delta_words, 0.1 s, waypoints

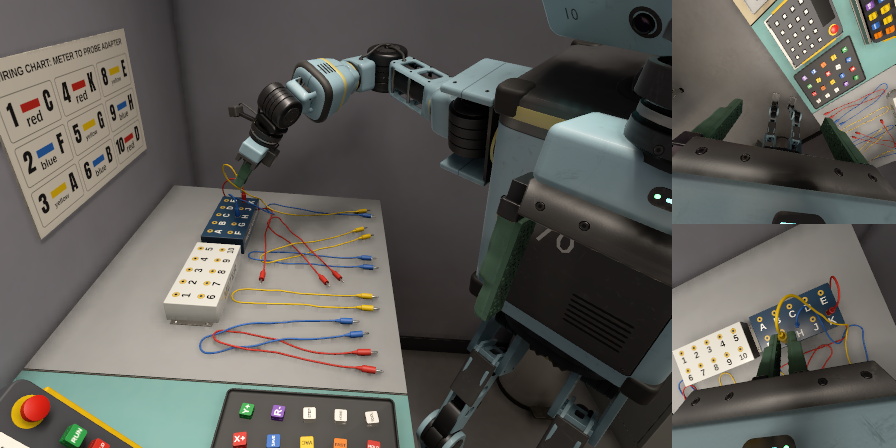R -193 423 849, -45 89 10, 21 0 98, 11. L 151 171 147, -1 100 0, -63 -1 78, 110. Base. Camera 587, 4 53 85, 100 -7 0

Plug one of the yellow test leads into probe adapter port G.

R left 16 down 35 near 11 tipaway 2 cw 1 tipleft 10 close 11 L up 1 away 1 B500500500
